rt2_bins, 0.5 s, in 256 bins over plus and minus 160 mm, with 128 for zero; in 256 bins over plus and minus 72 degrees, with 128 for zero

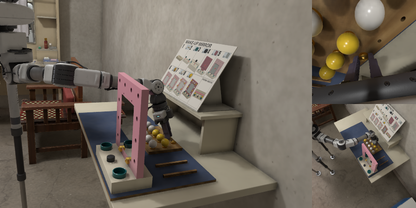R 951 -82 39, 35 -10 -93, 26 97 0, 21. Base. Camera 909 -1170 501, -2 96 -28, 100 4 7

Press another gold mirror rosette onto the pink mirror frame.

0 128 130 150 136 117 125 224 128 128 128
